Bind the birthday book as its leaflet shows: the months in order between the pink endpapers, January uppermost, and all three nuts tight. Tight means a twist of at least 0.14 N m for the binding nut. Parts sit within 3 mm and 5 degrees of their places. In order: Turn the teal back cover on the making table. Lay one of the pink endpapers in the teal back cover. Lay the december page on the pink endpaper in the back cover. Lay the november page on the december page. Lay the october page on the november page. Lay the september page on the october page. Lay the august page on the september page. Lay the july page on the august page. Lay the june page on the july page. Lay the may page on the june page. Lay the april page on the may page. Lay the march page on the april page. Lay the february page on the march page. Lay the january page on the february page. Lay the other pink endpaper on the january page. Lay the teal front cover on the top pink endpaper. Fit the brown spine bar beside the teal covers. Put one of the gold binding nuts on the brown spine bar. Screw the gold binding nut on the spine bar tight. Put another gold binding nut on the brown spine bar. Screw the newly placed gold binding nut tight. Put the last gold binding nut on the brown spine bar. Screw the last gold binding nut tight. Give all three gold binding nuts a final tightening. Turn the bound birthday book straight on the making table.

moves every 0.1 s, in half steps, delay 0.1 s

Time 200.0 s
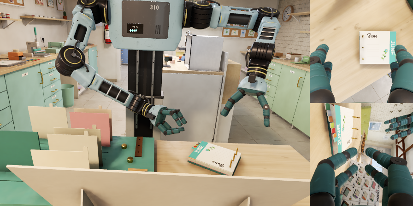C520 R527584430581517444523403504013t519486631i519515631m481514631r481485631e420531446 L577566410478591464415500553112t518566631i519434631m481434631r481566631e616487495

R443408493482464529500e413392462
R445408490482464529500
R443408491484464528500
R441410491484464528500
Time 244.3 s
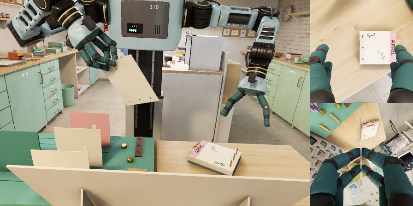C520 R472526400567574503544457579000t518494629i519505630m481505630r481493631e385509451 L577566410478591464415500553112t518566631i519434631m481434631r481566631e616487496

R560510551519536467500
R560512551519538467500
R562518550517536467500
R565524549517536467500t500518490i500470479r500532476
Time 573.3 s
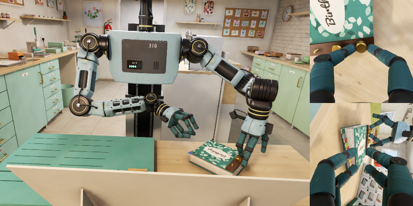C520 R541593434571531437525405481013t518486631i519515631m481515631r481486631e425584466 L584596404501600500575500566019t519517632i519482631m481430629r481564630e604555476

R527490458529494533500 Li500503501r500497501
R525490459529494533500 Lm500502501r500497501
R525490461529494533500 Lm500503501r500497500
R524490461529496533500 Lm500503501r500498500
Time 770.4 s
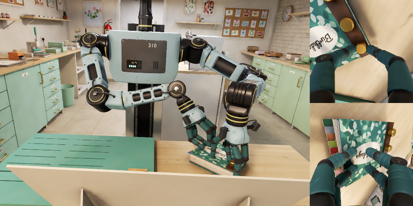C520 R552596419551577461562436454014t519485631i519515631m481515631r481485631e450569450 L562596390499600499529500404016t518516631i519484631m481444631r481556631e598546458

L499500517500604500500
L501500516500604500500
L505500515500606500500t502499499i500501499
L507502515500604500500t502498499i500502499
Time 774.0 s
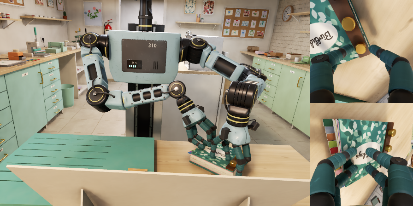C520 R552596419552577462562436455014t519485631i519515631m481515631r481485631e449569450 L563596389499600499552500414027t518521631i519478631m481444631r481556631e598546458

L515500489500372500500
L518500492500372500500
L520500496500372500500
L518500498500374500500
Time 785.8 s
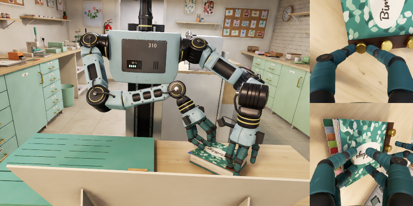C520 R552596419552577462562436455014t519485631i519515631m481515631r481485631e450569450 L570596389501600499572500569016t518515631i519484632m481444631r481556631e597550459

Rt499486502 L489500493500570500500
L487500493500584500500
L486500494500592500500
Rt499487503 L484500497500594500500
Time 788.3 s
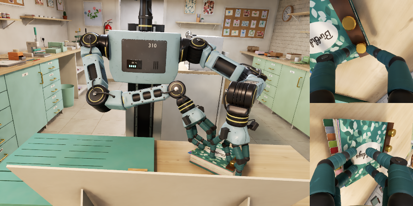C520 R552596419552577462562436455014t518485631i519515631m481515631r481485631e449569450 L563596390499600499544499410016t518516631i519484632m481444631r481556631e598546458

hold
L500500500502502499500
L499500503502516499500
L497500505500534500500
L496500508500554500500
L497500509500566500500
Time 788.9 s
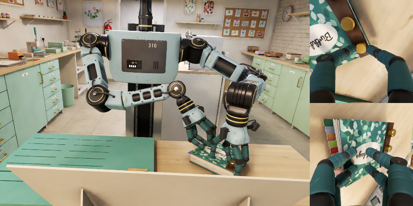C520 R552596419552577462562436455014t518485631i519515631m481515631r481485631e449569450 L562596390499600499537500407016t518515631i519484632m481444631r481556631e598546458

L499500511500574500500
L500500513500574500500
L502500512500568500500t501500500i500501498
L501500510500558500500t502500500
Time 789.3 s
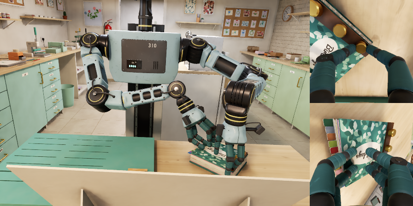C520 R552596419552577462562436455014t518485631i519515631m481515631r481485631e449569450 L562596392499600500498500400015t518515631i519484632m481444631r481556631e599545459

L502500506500540500500t502500500i500500498
Li500503498
Lt501498499i500505498
Lt499497499i500506499
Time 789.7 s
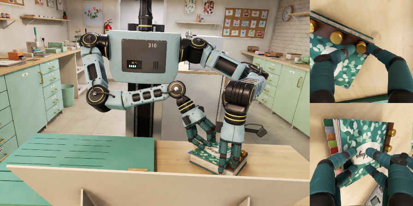C520 R552596419552577462562436455014t518485631i519515631m481515631r481485631e449569450 L562596393499600500472499404018t520516631i519482631m481444631r481556631e600544460

hold
hold
Rr500478503 L501500502500516500500
L501500504500534500500
L502500508500554500500
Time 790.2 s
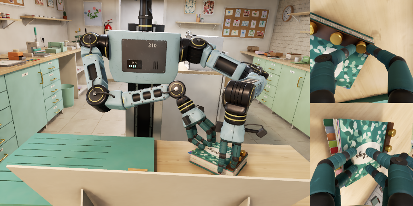C520 R552596419552577462562436455014t519485631i519515631m481515631r481485631e449569450 L562596393499600500467499406016t519516631i519483631m481444631r481556631e600544460

L505500509500566500500
Rr500478504 L505500509500572500500t499500500i500502500
L507500508500572500500i500504499
L507500508500568500500t499499500i500505499
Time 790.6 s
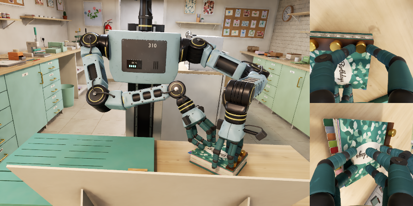C520 R552596419552577462562436455014t519485631i519515631m481515631r481485631e449569450 L563596395499600500435499424017t518516631i519482632m481444631r481556631e601543461

L508500506500558500500i500507499
L505500503500538500500t500498500
L503500501500520500500t501497500i500508498
hold
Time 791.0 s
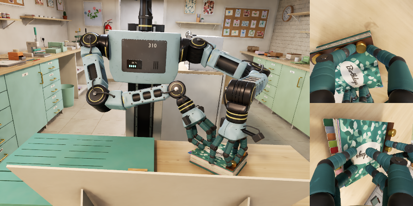C520 R552596419552577462562436455014t519485631i519515631m481515631r481485631e449569450 L564596396499600500416499446016t518516631i519483632m481444631r481556631e602542462

hold
hold
Lt500508500i500495500
Lt500506499
Lt500506498
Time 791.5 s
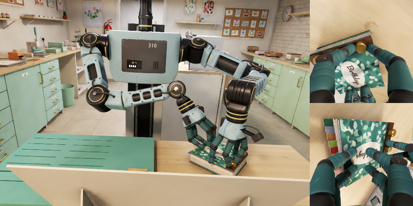C520 R552596419552577462562436455014t519485631i519515631m481515631r481485631e449569450 L564596396499600500414499449021t519519632i519482632m481444631r481556631e603542462

Lt500504499i500496499
Lt500501500i500498499
Lt500499501
hold
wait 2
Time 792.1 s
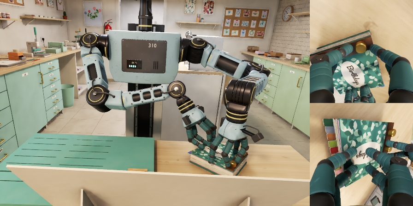C520 R552596419552577462562436455014t519485631i519515631m481515631r481485631e449569450 L564596396499600500414499449028t519522631i519478631m481444631r481556631e603542462

L497500497500476500500
L494500495500452500500
Rr500479504 L491498492500424500500
L492498488500408500500
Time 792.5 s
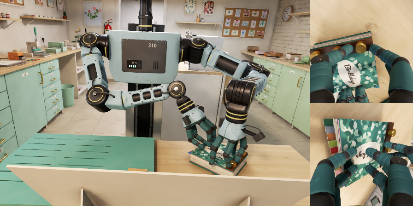C520 R552596419552577462562436455014t519485631i519515631m481515631r481485631e449569450 L563596395499600500423499436028t519522631i519478631m481444631r481556631e602543462

L493498483500394500500
L494498481500386500500
L498498480500382500500
L500500479500380500500
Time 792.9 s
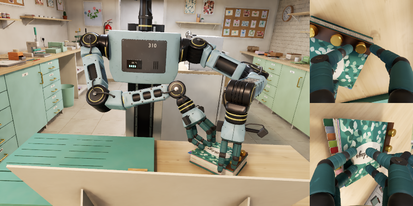C520 R552596419552577462562436455014t519485631i519515631m481515631r481485631e449569450 L562596393499600500474500404028t519522631i519478631m481444631r481556631e600544460

L504500480500380500500
L505502482500380500500
L508504485500380500500
L510504486500382500500
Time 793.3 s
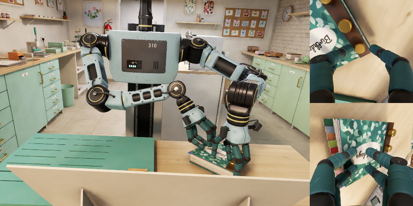C520 R552596419552577462562436455014t519485631i519515631m481515631r481485631e449569450 L563596389499600499541500409028t519522631i519478631m481444631r481556631e598546458

Rt500487503 L513504490500388500500
L512504492500398500500
L513504494500412500500
L510504497500428500500
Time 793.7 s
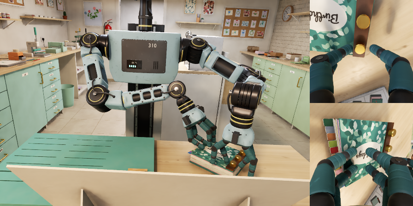C520 R552596419552577462562436455014t519485631i519515631m481515631r481485631e449569450 L565596388500600499587500451028t519522631i519478631m481444631r481556631e597547457

L506502498500454500500
hold
hold
hold
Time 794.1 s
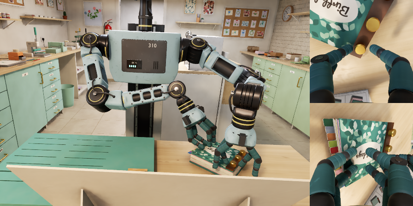C520 R552596419552577462562436455014t519485631i519515631m481515631r481485631e449569450 L566597387500600499597500475028t519522631i519478631m481444631r481556631e597548457

hold
Rr500479505 Lt500491500i500508500
Lt500489499i500506501
Li500506501
Lt500495500i500506501
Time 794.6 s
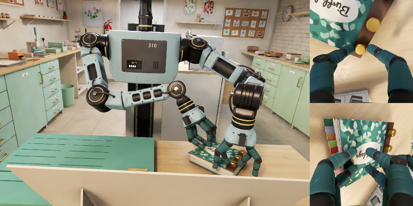C520 R552596419552577462562436455014t519485631i519515631m481515631r481485631e449569450 L566597387500600499597500475017t519515631i519482632m481444631r481556631e596548457

Lt499493499i500506501
Lt499491498i500507500
Lt499489497i500508499
Lt500488496
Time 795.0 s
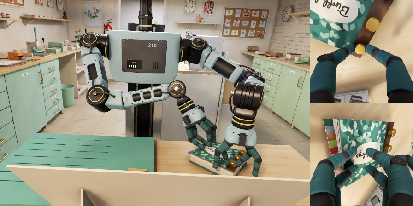C520 R552596419551577461562436454014t519485631i519515631m481515631r481485631e450569450 L566597387500600499597500475014t518513632i519482634m481444631r481556631e596548457

Rr500479504 Lt500487494
Lt501487493
hold
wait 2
L496502499499514498500
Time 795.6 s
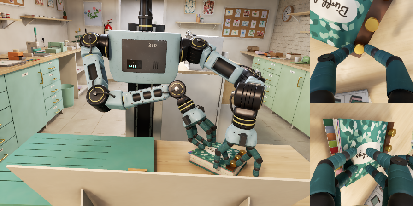C520 R552596419551577461562436454014t519485631i519515631m481515631r481485631e450569450 L567597387500600499597500475014t519511631i519481634m481444631r481556631e597548457

L492502500499530498500
L490502501500542500500
L490502503500544500500t499500500
Rr500478503 L492500502500534500500
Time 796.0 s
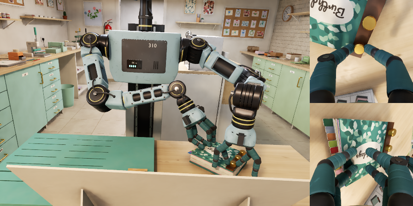C520 R552596419551577461562436454014t519485631i519515631m481515631r481485631e450569450 L566597387500600499593500463014t519511631i519481634m481444631r481556631e596548457

Lt498498500
Lt498495498
Lt499492497
Lt500490496
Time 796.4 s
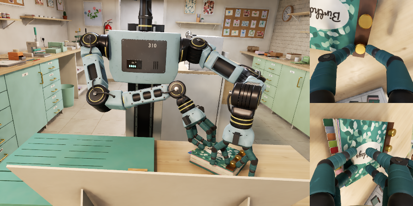C520 R552596419552577462562436454014t519485631i519515631m481515631r481485631e450569450 L565597388500600499586500449015t518514632i519483634m481444631r481556631e596548457

hold
L498500501500508500500
L497502503500522500500t502497499
L495502504500536500500t503496498
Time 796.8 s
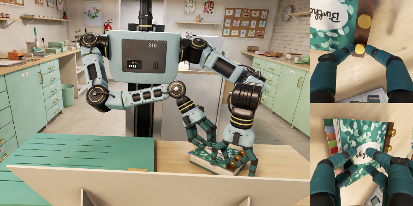C520 R552596419552577462562436455014t519485631i519515631m481515631r481485631e449569450 L565597388500600499585500447014t518512632i519482634m481444631r481556631e597548457

L493502504499546498500t503494498
L495500504499540498500t502492497
Lt500490496
Lt497489496
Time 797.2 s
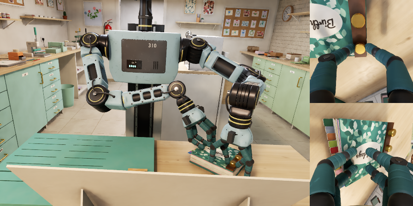C520 R552596419552577462562436455014t519485631i519515631m481515631r481485631e449569450 L564597388500600499571500429014t521513632i519482634m481444631r481556631e597547457

L500500500500504500500
hold
hold
hold
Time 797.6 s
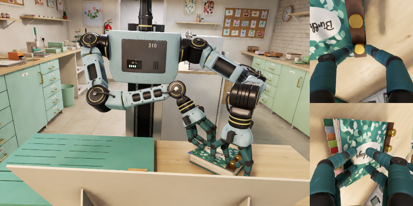C520 R552596419552577462562436455014t519485631i519515631m481515631r481485631e449569450 L564597388500600499569500427014t518512631i519482635m481444631r481556631e597547457

Rr500479504 L497500503500514500500
L495500504500530500500
L495500506500542500500
L494500506500544500500
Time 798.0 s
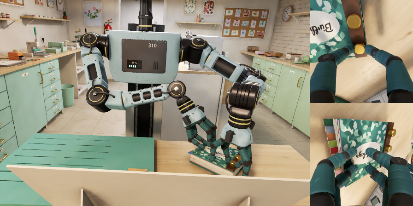C520 R552596419552577462562436455014t519485631i519515631m481515631r481485631e449569450 L564597388500600500564500423014t518512631i519482635m481444631r481556631e597547457

L495500506500534500500
hold
Lt501499499
Lt501498499
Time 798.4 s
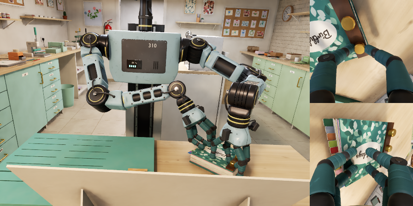C520 R552596419552577462562436454014t519485631i519515631m481515631r481485631e449569450 L563597389499600500546500411014t518512632i519482635m481444631r481556631e597546457

hold
Lt500494498
Lt500509499i500492500
Lt500510498
Lt500510498i500491500
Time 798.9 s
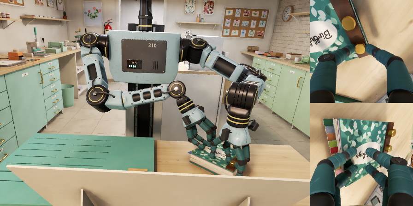C520 R552596419552577462562436455014t519485631i519515631m481515631r481485631e449569450 L563597389499600500546500411017t519515631i519482634m481444631r481556631e597546457

Lt500505500
Lt500499501i500499498
Lt500497501
Lt500496500
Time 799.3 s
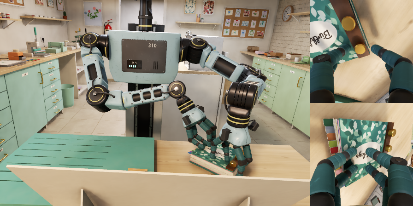C520 R552596419552577462562436455014t519485631i519515631m481515631r481485631e449569450 L563597389499600500546500411034t519524631i519474634m481444631r481556631e597546457

Li500501498
hold
Li500501499
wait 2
L501500497500488500500
L503502495500476500500
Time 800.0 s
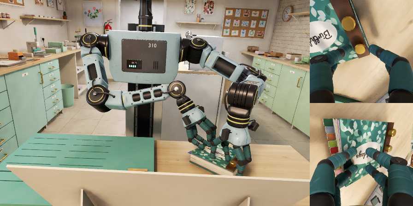C520 R552596419552577462562436455014t519485631i519515631m481515631r481485631e449569450 L563597389500600500546500411028t519520631i519476631m481444631r481556631e597546457

L503502495500462500500
L505502494500452500500
L507500496500446500500
L507500496500442500500
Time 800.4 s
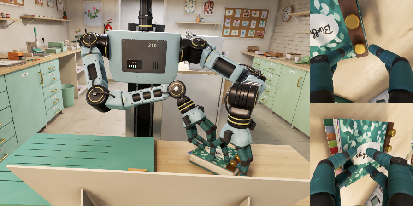C520 R552596419552577462562436455014t519485631i519515631m481515631r481485631e449569450 L564597388500600500561500421028t519520631i519476631m481444631r481556631e597547457

L507500496500440500500
L507500496500440500500
L509500495500444500500
L508502498500450500500
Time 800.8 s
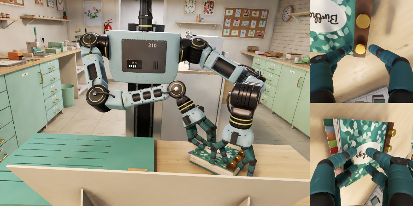C520 R552596419552577462562436455014t519485631i519515631m481515631r481485631e449569450 L565597388500600500582500442028t519520631i519476631m481444631r481556631e597547457

L508502498500456500500
L506500500500464500500
hold
L502500499499488498500
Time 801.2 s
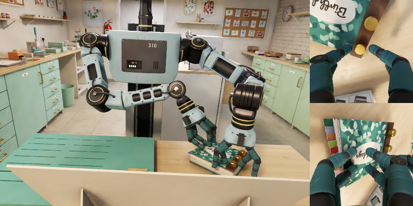C520 R552596419552577462562436455014t519485631i519515631m481515631r481485631e449569450 L566597387500600499596500470028t519520631i519476631m481444631r481556631e596548457

hold
hold
hold
hold
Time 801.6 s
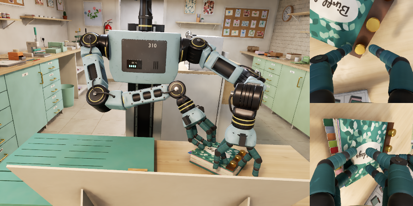C520 R552596419552577462562436455014t519485631i519515631m481515631r481485631e449569450 L566597387501600499597499476028t519520631i519476631m481444631r481556631e596548457

Lt499490500i500506501
hold
Li500506501
Lt500494500i500508500
Lt501491499i500508499
